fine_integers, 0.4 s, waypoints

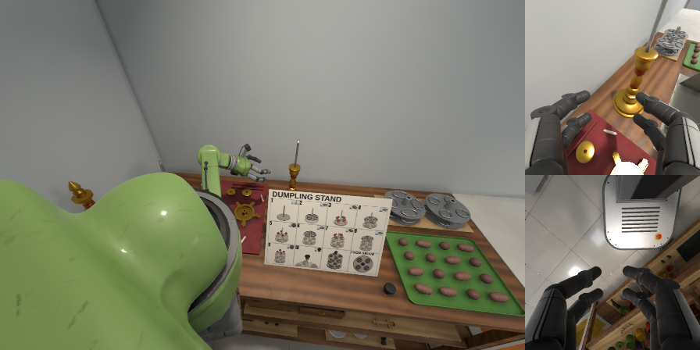R 192 -175 742, 0 0 -100, 0 100 0, 29, tips 18 -23 147, 18 23 146, -18 23 146, -18 -23 147. L 517 591 1010, 81 -16 -57, -19 -98 0, 64, tips 19 40 146, 18 -40 146, -18 -40 147, -18 40 147. Base. Head 50 42. Camera 85 67 1593, 48 57 -67, 77 -64 0
19182,-17525,74225,1,-31405,16,2944,1843,-2281,14659,1842,2264,14630,-1842,2264,14630,-1842,-2259,14659,51741,59055,100980,26899,-2598,14097,6398,1853,4009,14647,1842,-3989,14630,-1842,-3997,14673,-1842,3998,14652,0,0,0,8711,7330

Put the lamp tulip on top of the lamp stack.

19142,-17639,74204,-2,-31415,-16,2940,1843,-2299,14663,1842,2279,14630,-1842,2279,14630,-1842,-2274,14654,46448,66816,94788,29142,6285,14899,6411,1852,3961,14646,1842,-3970,14632,-1842,-3956,14667,-1842,3962,14651,9,-4,4,8711,7331
